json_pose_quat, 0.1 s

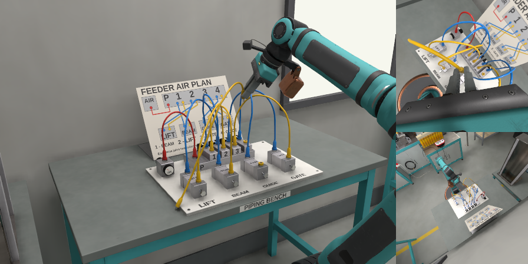R 343 118 319, 41 41 -81, 91 -26 33, 11. Camera -724 596 623, 90 -27 -35, -29 -96 -3
{"arm": {"position": [0.343, 0.118, 0.319], "rotation": [0.027, -0.732, -0.609, -0.305], "gripper": 0.011}}

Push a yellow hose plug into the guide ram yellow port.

{"arm": {"position": [0.322, 0.082, 0.278], "rotation": [0.098, -0.798, -0.526, -0.276], "gripper": 0.000}}
